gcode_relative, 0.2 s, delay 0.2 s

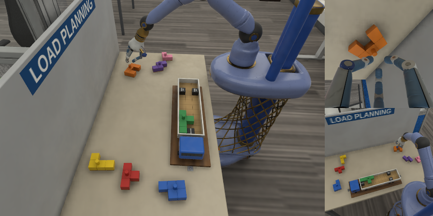R 705 -27 95, 45 -2 -89, 89 13 44, 30, tips 0 -23 147, 20 11 147, -20 11 147. Base. Camera 452 1045 803, 4 -69 -72, -100 -6 1

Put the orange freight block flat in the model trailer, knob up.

G91 G1 X2.1 Y-0.7 Z-11.3 A0.3 B10.8 C0.0 S29.7
